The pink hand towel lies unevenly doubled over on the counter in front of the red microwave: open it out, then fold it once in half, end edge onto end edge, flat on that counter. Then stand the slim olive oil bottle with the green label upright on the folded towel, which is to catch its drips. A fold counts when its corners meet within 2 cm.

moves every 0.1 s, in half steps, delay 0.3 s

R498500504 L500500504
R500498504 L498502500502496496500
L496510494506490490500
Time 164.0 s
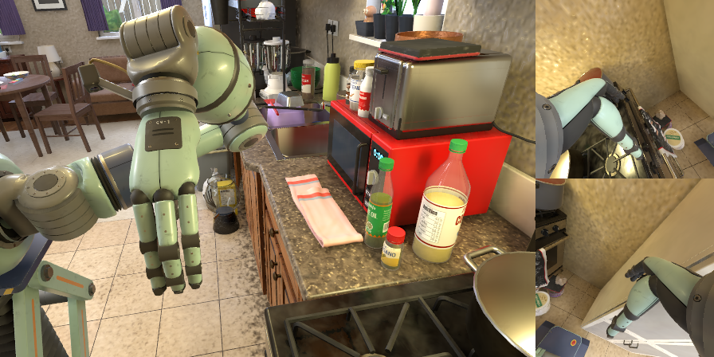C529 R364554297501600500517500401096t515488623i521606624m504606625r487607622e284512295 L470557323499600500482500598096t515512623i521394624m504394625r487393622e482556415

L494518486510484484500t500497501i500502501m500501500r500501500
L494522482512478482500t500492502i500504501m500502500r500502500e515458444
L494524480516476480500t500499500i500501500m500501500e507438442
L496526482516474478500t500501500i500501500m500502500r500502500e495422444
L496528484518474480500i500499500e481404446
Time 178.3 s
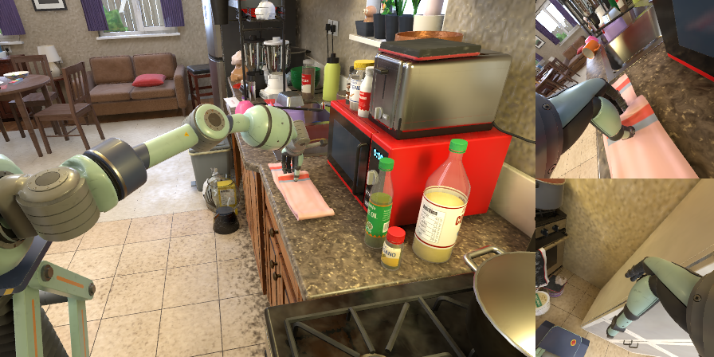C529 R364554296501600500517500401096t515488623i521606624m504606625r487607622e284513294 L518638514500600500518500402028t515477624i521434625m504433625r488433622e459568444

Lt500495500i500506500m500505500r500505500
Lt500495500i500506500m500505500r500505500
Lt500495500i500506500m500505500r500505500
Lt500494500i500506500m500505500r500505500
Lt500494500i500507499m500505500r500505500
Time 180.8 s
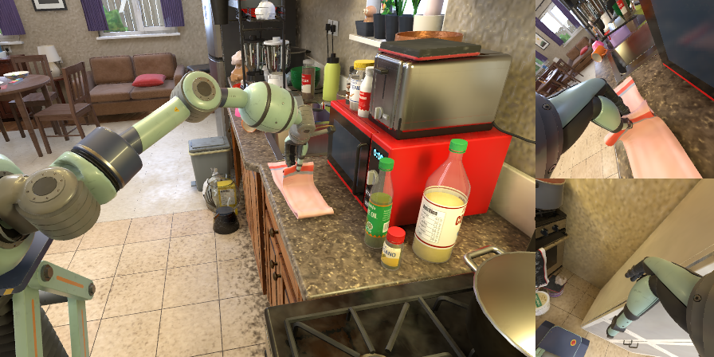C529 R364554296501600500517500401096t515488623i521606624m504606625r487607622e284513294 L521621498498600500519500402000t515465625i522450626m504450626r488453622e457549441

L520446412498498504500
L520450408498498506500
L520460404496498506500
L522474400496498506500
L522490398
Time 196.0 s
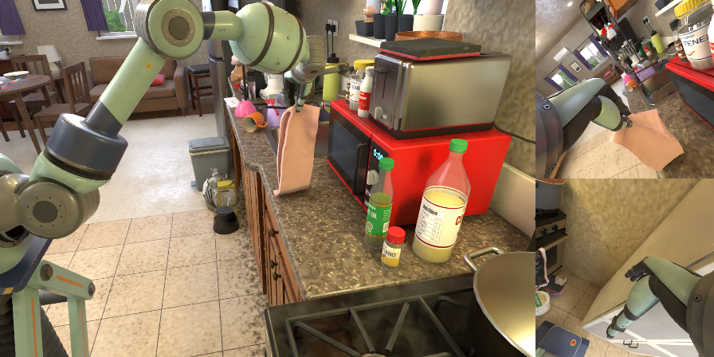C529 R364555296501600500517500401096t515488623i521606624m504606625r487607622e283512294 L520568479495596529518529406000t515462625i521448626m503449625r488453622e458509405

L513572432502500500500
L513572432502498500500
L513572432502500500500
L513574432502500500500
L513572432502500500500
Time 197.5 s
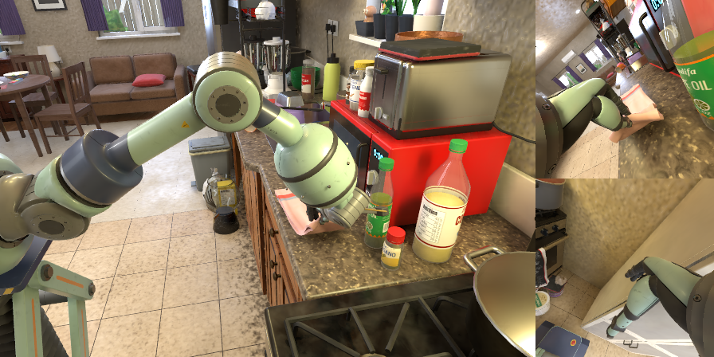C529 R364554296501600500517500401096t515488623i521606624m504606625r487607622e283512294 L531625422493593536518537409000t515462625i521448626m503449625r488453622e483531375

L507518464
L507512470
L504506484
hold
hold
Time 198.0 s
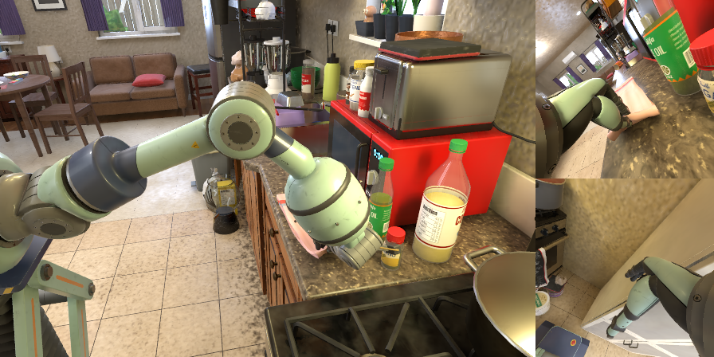C529 R364555296501600500517500401096t515488623i521606624m504606625r487607622e283512294 L533635410493592537517538409000t515462625i521448626m503449625r488453622e488539372

hold
hold
hold
L498498502
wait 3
Lt504468486i498519492m501507496r500498500
Lt502486494i500505497m501497499r499490501
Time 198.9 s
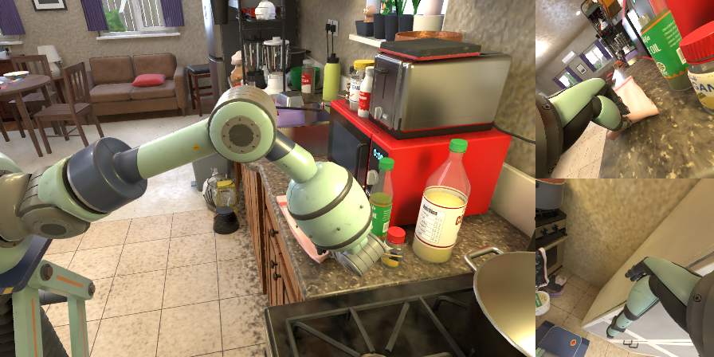C529 R364555296501600500517500401096t515488623i521606624m504606625r487607622e283512294 L534636407493593537517538409000t515462625i521448626m503449625r488453622e488540371

Lt500506499i499489500m501489500r500485500
Lt499514499i499488498m501484500r500484500
Lt500517500i499484499m501485500r501490499
Lt500511500i500490499m500491500r500492500
Lt500503500i500495500m500497500
hold
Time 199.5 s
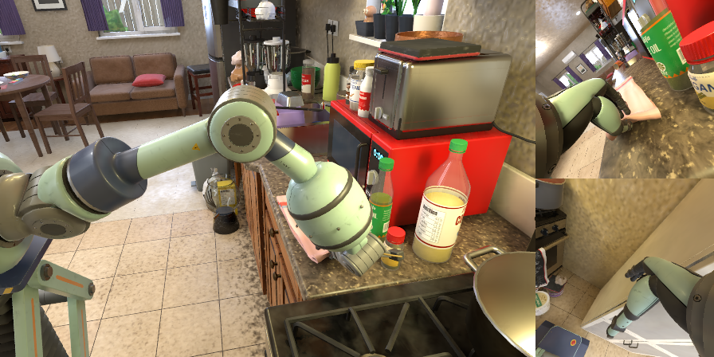C529 R364555296501600500517500401096t515488623i521606624m504606625r487607622e283512294 L534636407493593537517538409012t515466624i521440626m504438625r487438622e488540371

L498490502t500501500i500498500m500498500r500496500
L498472504t500502500
L500452504t500503500i500497500m500497500r500496500
L500436504t500506500i500495500m500495500r500495500
L504418506496498498500t500503500i500497500m500497500r500497500
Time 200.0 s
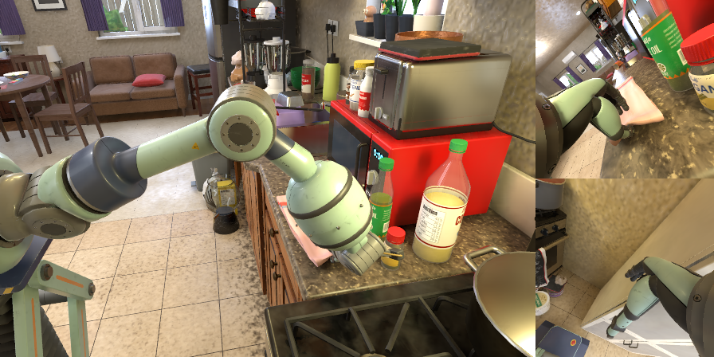C529 R364555296501600500517500401096t515488623i521606624m504606625r487607622e283512294 L534635407493593537517538409033t515477624i521429625m504429625r487429622e488539371

L508402508488494494500t500505500i500495500m500495500r500495500
L512392512482492492500t500502500i500498500m500498500r500498500
L514388516480492490500t500505500i500496500m500496500r500496500
L516390516478490490500t500502500i500498500m500498500r500498500
L518390516478490490500t500504500i500496500m500496500r500496500
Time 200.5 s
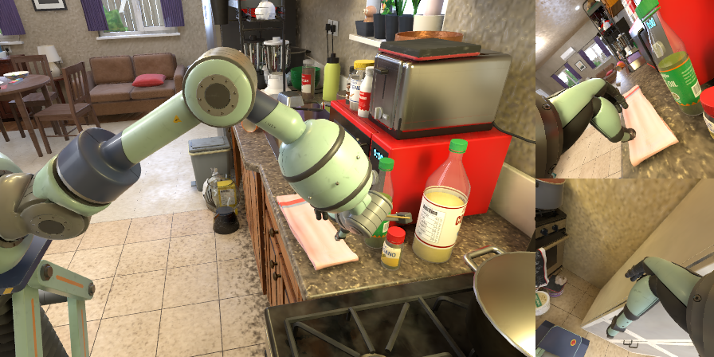C529 R364555296501600500517500401096t515488623i521606624m504606625r487607622e283512294 L535615407495595532521532408045t515483624i521423625m504423625r487422622e481527373

L520390516478492490500i500498500m500498500r500498500
L524392518478492488500t501504500i500496500m500496500r500496500e476478518
L538404527482490486500i500498500m500498500r500498500
L559424539490486482500t500503500i500497500m500497500r500497500
L575456545498486480500
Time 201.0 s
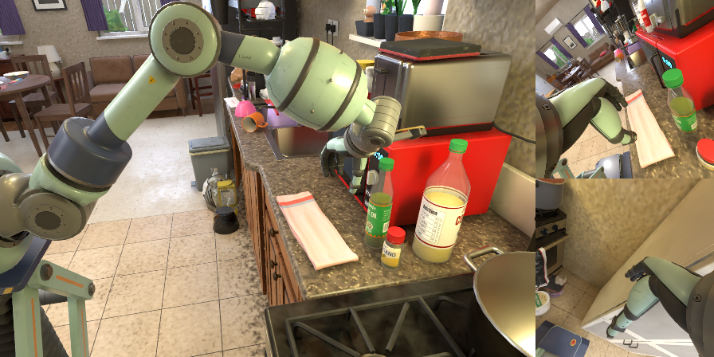C529 R364555296501600500517500401096t515488623i521606624m504606625r487607622e283512294 L540586410503599512530511405054t514488624i521419625m504419625r487418622e469513384

L581486545504488480500t500501500m500499500r500499500
L573502541506490482500
L557504533506492484500
L538502523506496490500
L516500512504498494500
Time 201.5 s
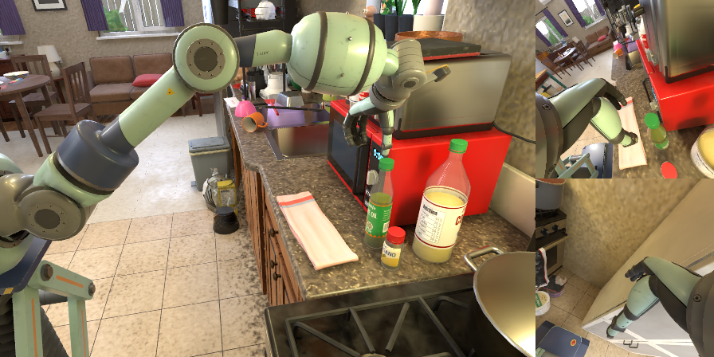C529 R364554296501600500517500401096t515488623i521606624m504606625r487607622e283512294 L557572420518598508541500409060t515491624i521416625m504416625r487415622e475520389

hold
hold
hold
L504510502t500498500i500502500r500502500
L508526498t500493500i499504501m500502500r500504500
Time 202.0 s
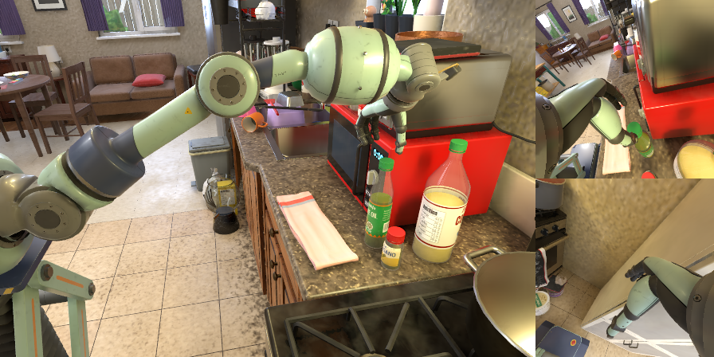C529 R364554296501600500517500401096t515488623i521606624m504606625r487607622e283512294 L564572423523597512544500410060t515491624i521415625m504416625r487415622e481530389

L508542498t500497500m500503500r500503500
L504548500t500497500i500502500m500501500r500504500e510510478
L500544502498500500500t500491499i500506499m500503499e508506478
L498538502t500498500i500503500m500503500
L498532502t500499500i500501500m500501500r500502500
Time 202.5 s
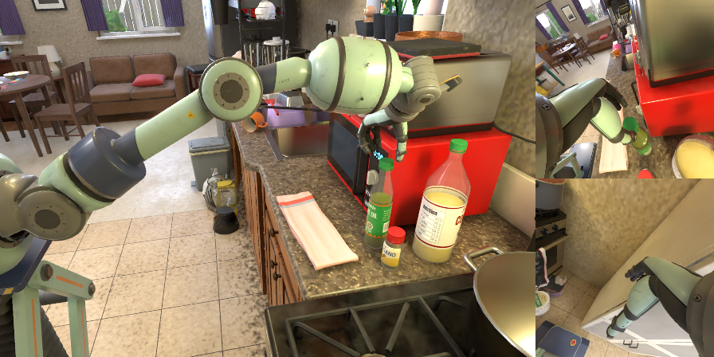C529 R364555296501600500517500401096t515488623i521606624m504606625r487607622e283512294 L565579423523597512544500410053t515486624i521419626m504418625r487418622e482532389

L498526504t500496500i500503500m500502500
L500514504t500501500i500501500m500503500
hold
Li500499500
Lt500499500i500502500r500502500
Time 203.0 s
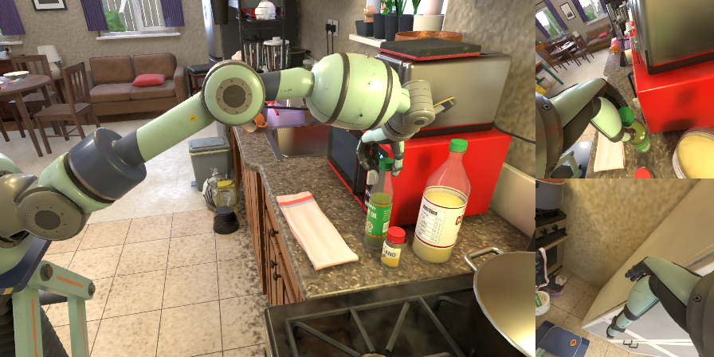C529 R364554296501600500517500401096t515488623i521606624m504606625r487607622e283512294 L565588423523597511544500410043t515481624i521424625m504421625r487422622e483533389

Lt500496500i500505500m500504500r500505500
Lr500505500
Lt500496500i500505500m500504500r500506500
Lt500496500i500505500m500504500r500506500
Li500505500m500504500r500506500
Lt500496500i500505500m500504500r500506500
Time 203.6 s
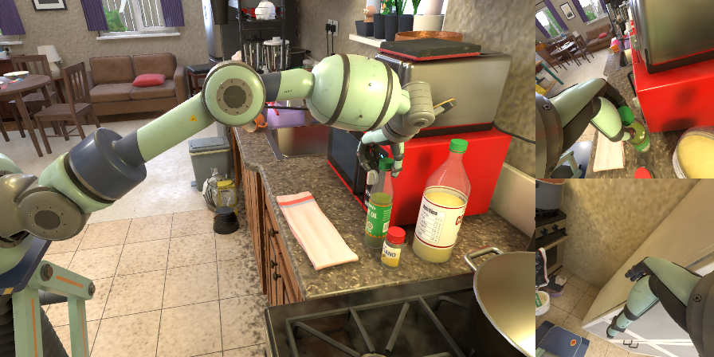C529 R364555296501600500517500401096t515488623i521606624m504606625r487607622e283512294 L565588423523597511544500410040t515481624i521427625m504425625r487425622e483533389

Lt500496500i500505500m500504500r500506500
Lt500496500i500505500m500504500r500506500
Lt500496500i500505500m500504500r500506500
Lt500501500i500500499m500504500r500506500
Li500500499m500504500r500506500
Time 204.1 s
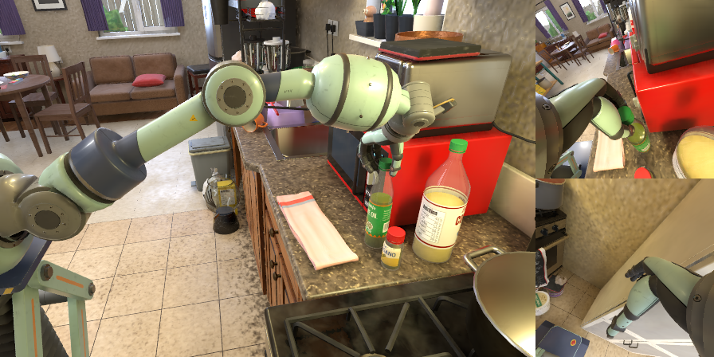C529 R364555296501600500517500401096t515488623i521606624m504606625r487607622e283512294 L565588423523597511544500410026t515475624i521435625m504432625r487436622e483533389

Lm500504501r500506500
Lm500504500r500506499
Lt500498500i500499500m499500500r500502500
Lt500491498i500503499m500501498r500495500
Lt501486497i500506499m500503499
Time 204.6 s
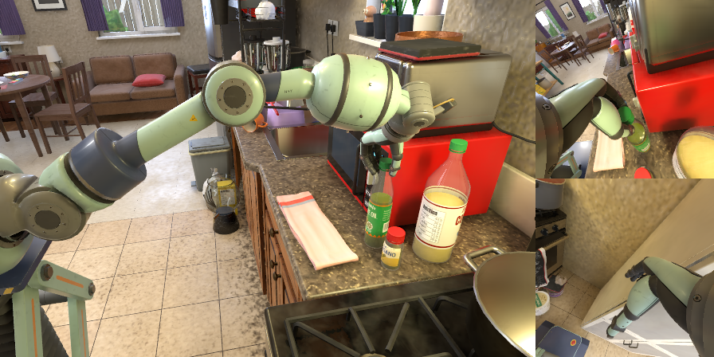C529 R364554296501600500517500401096t515488623i521606624m504606625r487607622e283512294 L565588423523597511544500410023t515475624i521436625m504437625r487444622e483533389

Lt501491498i500505499m501504499
Lt501490498i500507499
Lt501488497i499508498m500505498
Lt501487497
Lt501485496i499510497m500507497r500501500
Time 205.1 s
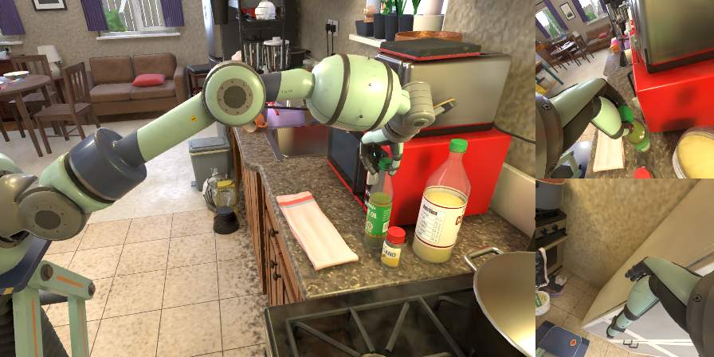C529 R364554296501600500517500401096t515488623i521606624m504606625r487607622e283512294 L565588423523597511544500410020t515472624i521436625m504438626r487442622e483533389

hold
hold
L498486504
L498472504
L494458504t501484496m501506498
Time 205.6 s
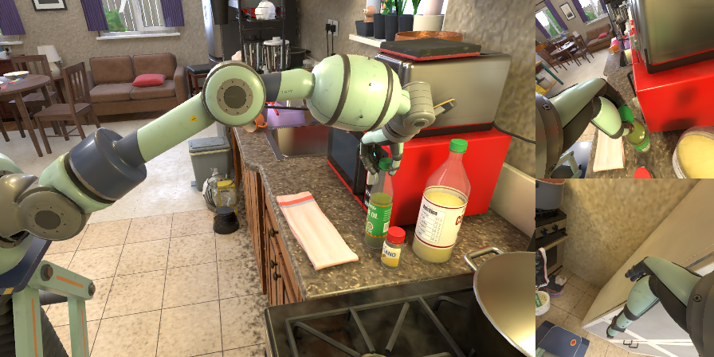C529 R364555296501600500517500401096t515488623i521606624m504606625r487607622e283512294 L565588423523597511544500410019t515472624i521437625m504439625r487443622e483533389

L486452504t501482495i500511497m501507498
L468454503t501480494i500512496
L450466505t501479494i499513496m500508497
L430476507
L418486509e438422485
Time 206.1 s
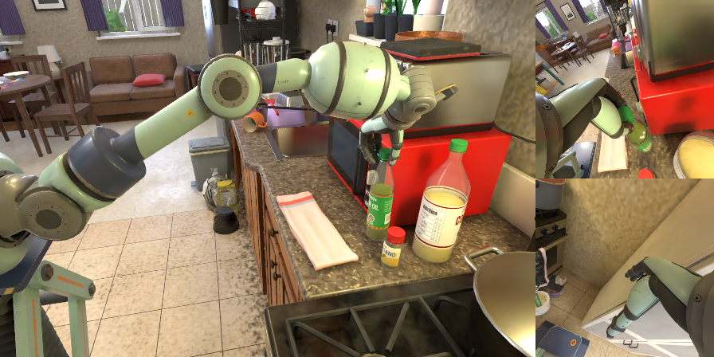C529 R364554296501600500517500401096t515488623i521606624m504606625r487607622e283512294 L564582423523597511544500410019t515471624i521437625m504439626r487443622e482530389

L412490518498496502500e438430485
L414492526498490502500e448446491
L425492537498480504500
L437496545498470506500
L447498551496466506500
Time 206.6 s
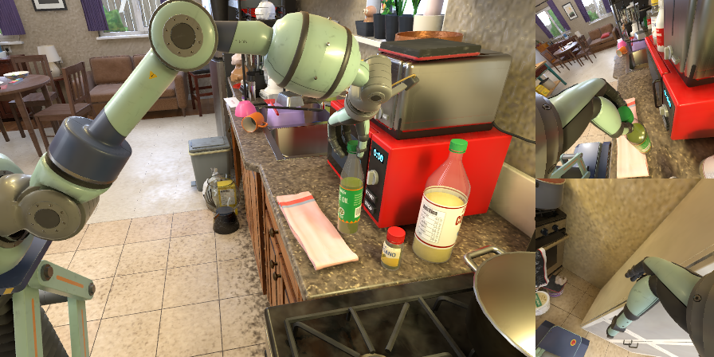C529 R364554296501600500517500401096t515488623i521606624m504606625r487607622e283512294 L547577424523597511545500410018t515471624i520437626m504439626r487443622e467512390

L455498551496466506500
L461496547498472504500
L467496541498476504500
L473500532498480504500
L482508524498484502500
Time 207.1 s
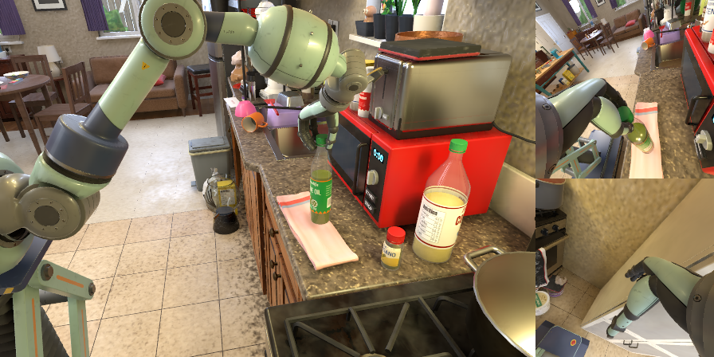C529 R364554296501600500517500401096t515488623i521606624m504606625r487607622e283512294 L529577436516598514567499426018t515471624i520437626m504439626r487443622e461508395

L488516516
L492520510500496500500
L494520506
L498518504
L500510502
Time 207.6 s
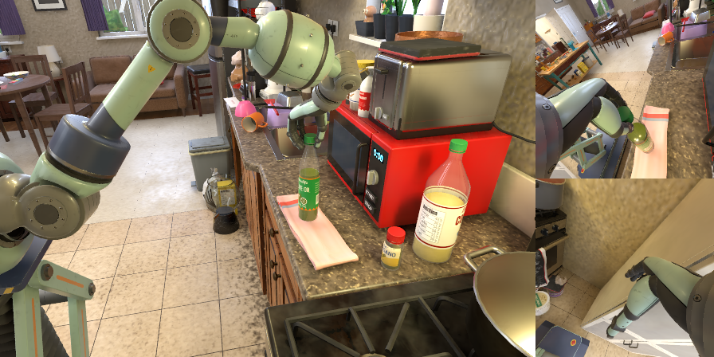C529 R364554296501600500517500401096t515488623i521606624m504606625r487607622e283512294 L524579443512598514576500436018t515471624i520437626m504439626r487443622e462510399

hold
hold
hold
hold
hold
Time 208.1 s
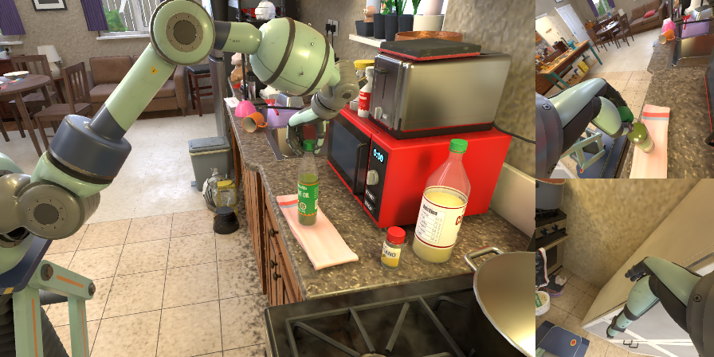C529 R364554296501600500517500401096t515488623i521606624m504606625r487607622e283512294 L524583443512598514577500436018t515471624i520437626m504439626r487443622e463511400

hold
hold
hold
L498500504
L498504504
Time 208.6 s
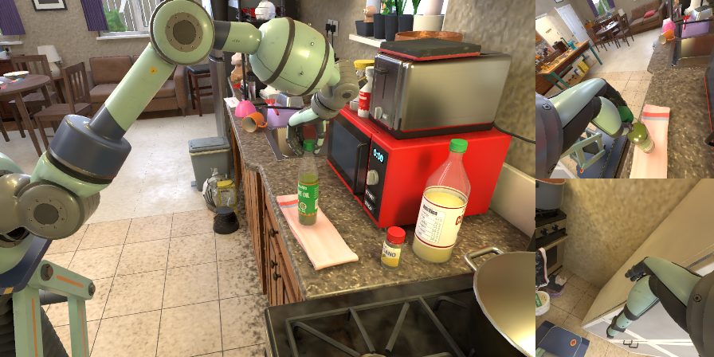C529 R364554296501600500517500401096t515488623i521606624m504606625r487607622e283512294 L524583443512598514577500436018t515471624i520437626m504439626r487443622e463511400

L500506502
L500506502
L500508502
L498508502
L498506502
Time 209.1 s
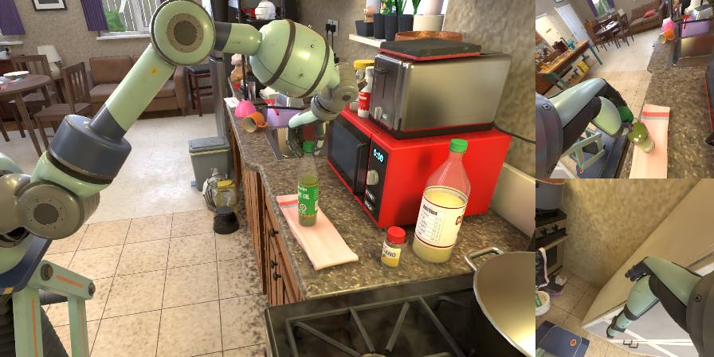C529 R364554296501600500517500401096t515488623i521606624m504606625r487607622e283512294 L524584443512598514577500436018t515471624i520437626m503439626r487443622e463512400

L498506504
R498500504 L500498502
L500496502t500481493i500514495
hold
hold
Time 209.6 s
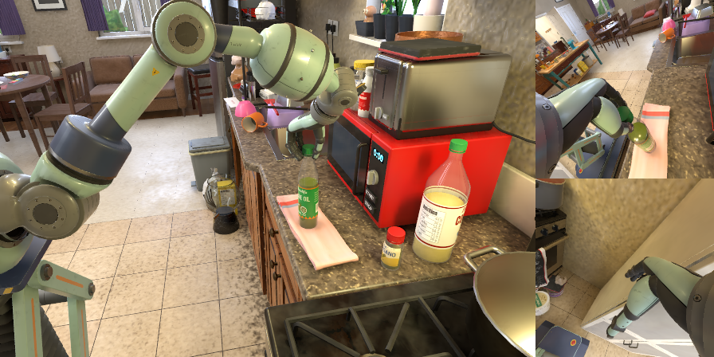C529 R364555296501600500517500401096t515488623i521606624m504606625r487607622e283512294 L523586443512598514577500436018t515471624i520437625m504439626r487443622e464512400

hold
hold
L500500504t501484495i499510496m501507497
L502500504t500494499i500504499m500503499
Lt500501500i500499500m500499500
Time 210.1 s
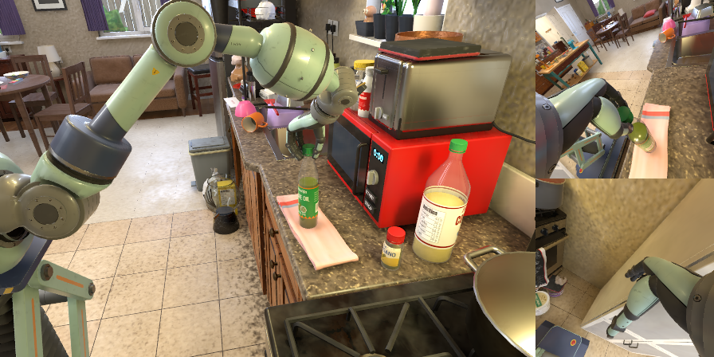C529 R364555296501600500517500401096t515488623i521606624m504606625r487607622e283512294 L523586443512598514577500436018t514471624i521438625m504439626r487443622e464512400

Lr500499500
Li500499500m500499500r500498500
Lt500500499m500499500r500498500
Lt500502500i500498500m500497500r500497500
Lt500506500i500493500m500492500r500492500
Lt500509500i500490500m500489499r500488500
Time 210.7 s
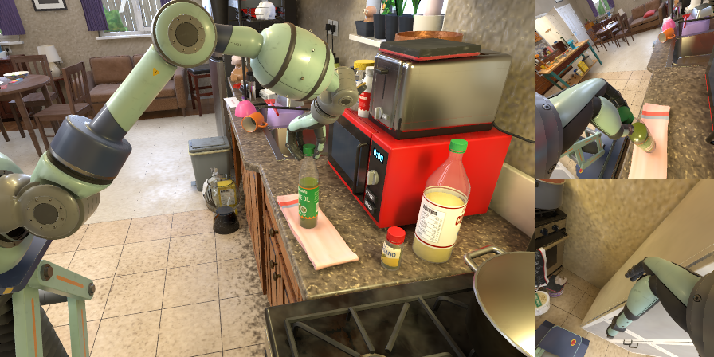C529 R364555296501600500517500401096t515488623i521606624m504606625r487607622e283512294 L523586443512598514577500436022t514473624i522436625m503437626r487442622e464512400

Lt501510500i500489500m500488499r500485500
Lr500487500
Lt500503500
hold
hold
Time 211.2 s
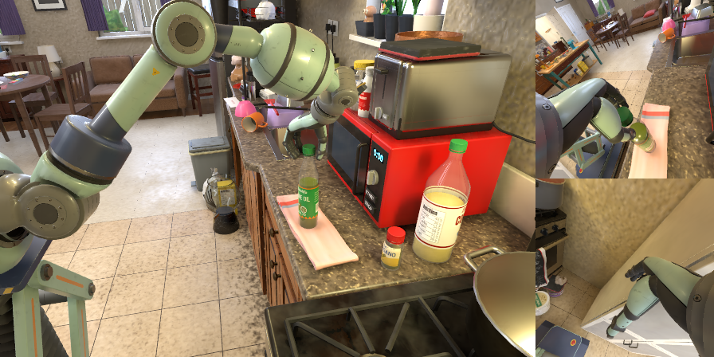C529 R364555296501600500517500401096t515488623i521606624m504606625r487607622e283512294 L523586443512598514577500436041t514482624i522425625m503426625r487429622e464512400

L500498502i499499500m501499500r500499500
L500484504t500501500i499498500m501498500r500498500
L500468504r500499500
L500452504t500504500i500496500m500497500r500497500
L500442500t500501500i500499500m500499500r500499500
L506438478506500502500t500504500i500496500m500496500r500496500
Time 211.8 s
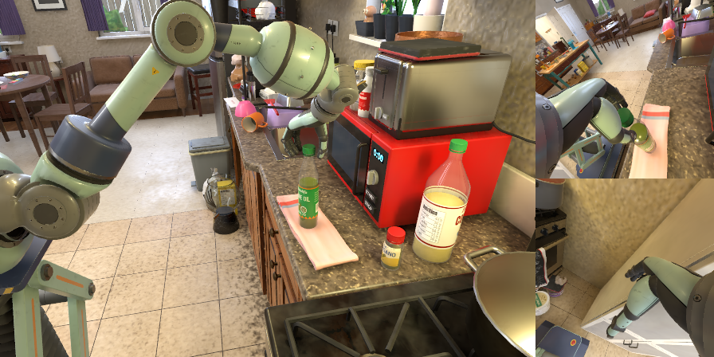C529 R364555296501600500517500401096t515488623i521606624m504606625r487607622e283512294 L523584443512598514577500436050t515486624i521421625m504420625r487420622e464512400

L511438452512500502500t500501500i500499500m500499500r500499500
L515452426518500502500t500504500i500496500m500496500r500496500
L516466410522500504500t501501500i500499500m500499500r500499500
L516476412522500504500t501504500i500496500m500496500r500496500
L513480424520500502500t500501500i500499500m500499500r500499500e516504408
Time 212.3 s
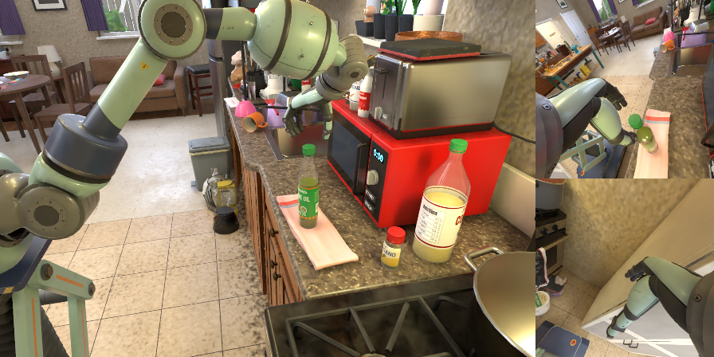C529 R364555297501600500517500401096t515488623i521606624m504606625r487607622e283512294 L525569436511597520577504436057t514489624i521417625m504417625r487417622e462508395

L511484440516500502500t500504500i500497500m500497500r500496500
L509486454512500502500t500504500i500497500m500497500r500496500
L504492474
Lm500498500
R500498504
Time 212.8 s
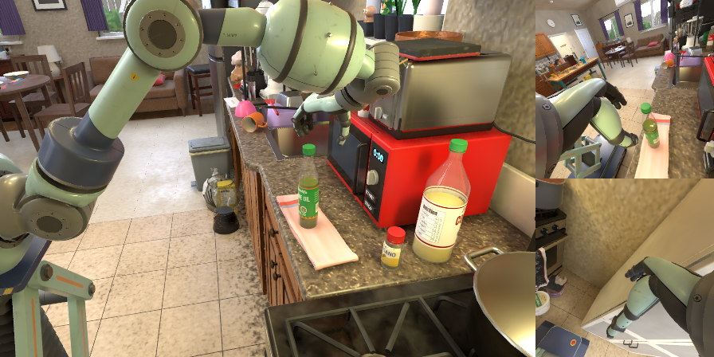C529 R364555296501600500517500401096t515488623i521606624m504606625r487607622e283512294 L528564417508593536576518438063t515492624i521414625m504414625r487413622e464508376

hold
L500498504
hold
hold
hold
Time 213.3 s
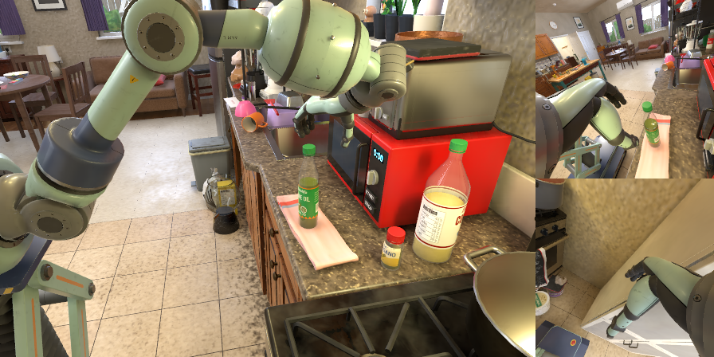C529 R364555296501600500517500401096t515488623i521606624m504606625r487607622e283512294 L528563413508592538576519438070t515496624i521411625m504411625r487410622e465508373

hold
hold
hold
hold
hold
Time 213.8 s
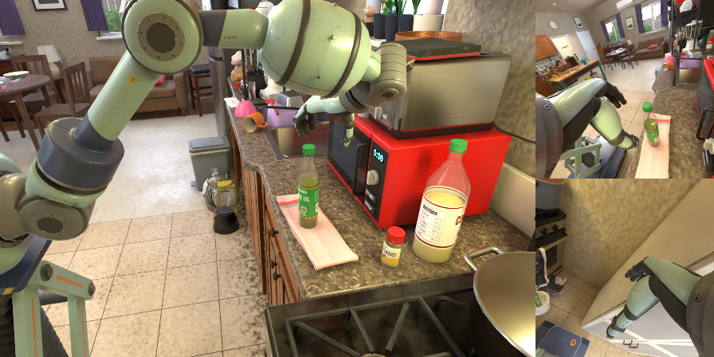C529 R364555296501600500517500401096t515488623i521606624m504606625r487607622e283512294 L529563413508592538576519438070t515496624i521411625m504411625r487410622e465508373

hold
hold
hold
hold
hold
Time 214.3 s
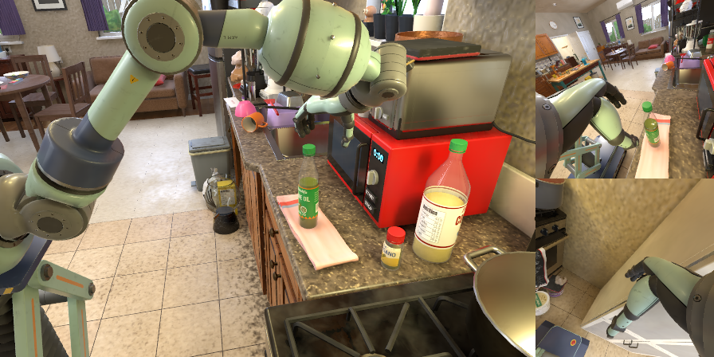C529 R364555296501600500517500401096t515488623i521606624m504606625r487607622e283512294 L529563413508592538576519438070t515496624i521411625m504411625r487410622e465508373

done
